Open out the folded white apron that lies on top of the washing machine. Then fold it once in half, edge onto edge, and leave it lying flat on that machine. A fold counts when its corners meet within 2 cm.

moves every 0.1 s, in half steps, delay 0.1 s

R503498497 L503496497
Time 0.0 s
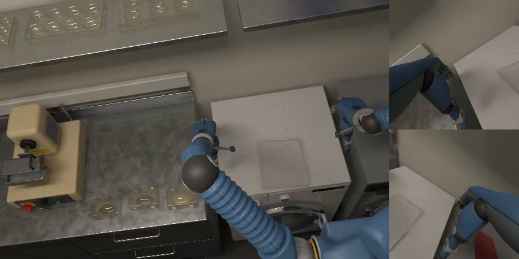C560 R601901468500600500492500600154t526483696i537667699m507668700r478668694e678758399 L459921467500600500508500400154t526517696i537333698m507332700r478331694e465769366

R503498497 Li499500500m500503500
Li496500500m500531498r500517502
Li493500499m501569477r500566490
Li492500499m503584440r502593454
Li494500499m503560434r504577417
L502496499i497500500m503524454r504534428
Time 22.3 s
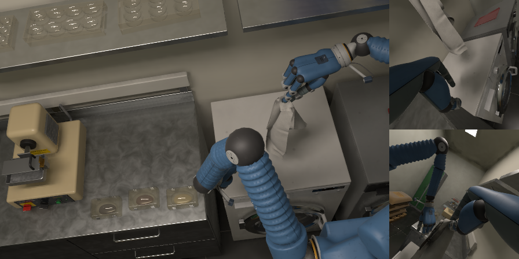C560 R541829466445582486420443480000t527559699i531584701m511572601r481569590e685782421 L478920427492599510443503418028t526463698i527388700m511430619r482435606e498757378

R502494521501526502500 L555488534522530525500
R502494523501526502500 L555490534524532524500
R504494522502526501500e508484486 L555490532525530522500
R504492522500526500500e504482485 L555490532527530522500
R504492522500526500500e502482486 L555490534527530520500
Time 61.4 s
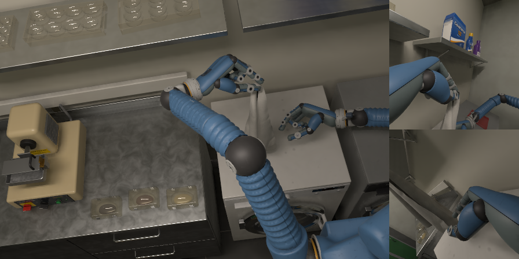C560 R545915475417526451449500586015t527545697i528602700m511570616r482565604e708863434 L511805468583556496462550422000t525439699i531415701m511428601r481431590e498750367

R504496499500504500500
hold
hold
hold
hold
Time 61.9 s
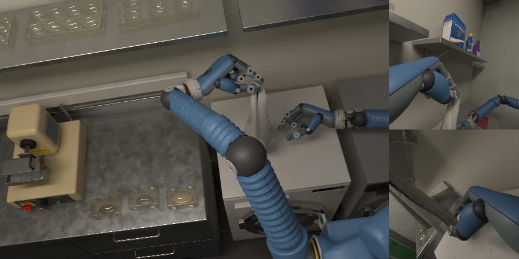C560 R545915475416526452451500587017t527545697i528605700m511570620r482565607e709864433 L511805468583556496462550422000t525439699i531415701m511428601r481431590e498750368

hold
hold
hold
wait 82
R491496489
R479498479
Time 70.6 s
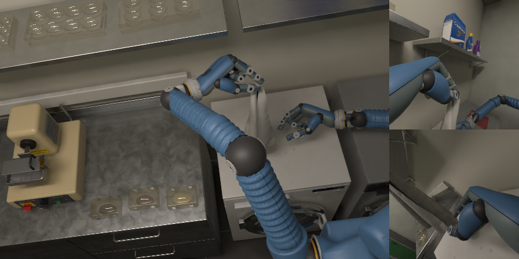C560 R545915475416526453451500587017t527545697i528605700m511570620r482565607e709864433 L511805468583556496462550422000t525439699i531415701m511428601r481431590e498750368

R464500467
R455502462
R449504460
R450508465
R458508471
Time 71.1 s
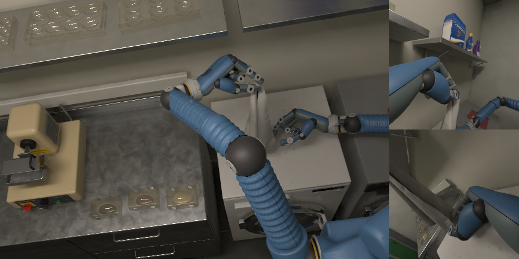C560 R536916469416526452450500587017t527545697i528605700m511570620r482565607e705868434 L511805468583556496462550422000t525439699i531415701m511428601r481431590e498750368

R469506479
R484504485
hold
hold
hold
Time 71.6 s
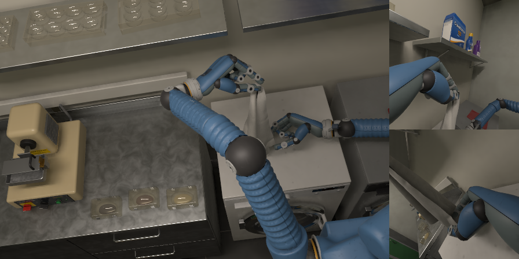C560 R530917466416526452451500587017t527545697i528605700m511570620r482565607e701873434 L511805468583556496462550422000t525439699i531415701m511428601r481431590e498750368

hold
hold
hold
hold
hold
